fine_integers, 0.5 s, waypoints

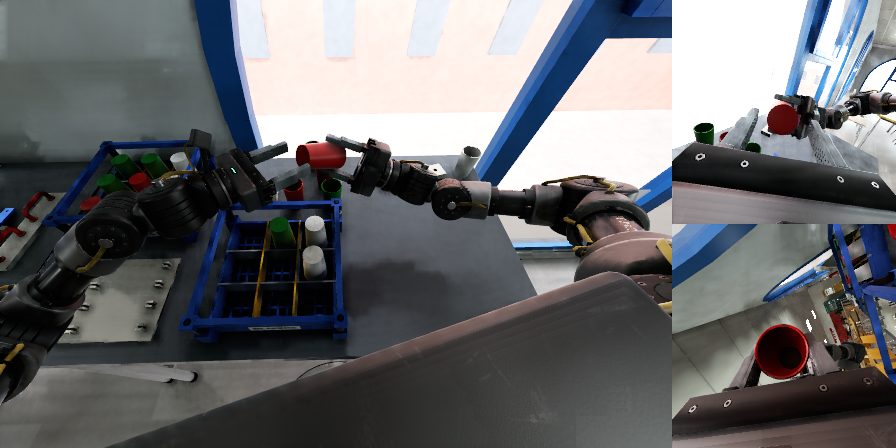R 533 -128 1104, 40 87 30, -14 38 -91, 56. L 500 -53 1136, 34 -94 -5, -94 -34 0, 68. Base. Head -17 54. Camera 119 -21 1450, 56 -17 -81, -29 -96 0
53312,-12828,110419,-11843,4461,-1195,5619,49954,-5289,113638,15073,-10560,14294,6847,0,0,0,-2988,9487

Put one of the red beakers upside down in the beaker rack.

53335,-12878,110409,-11835,4462,-1190,4643,51096,-8574,112192,15002,-10487,14341,2847,-2,2,-1,-2993,9486
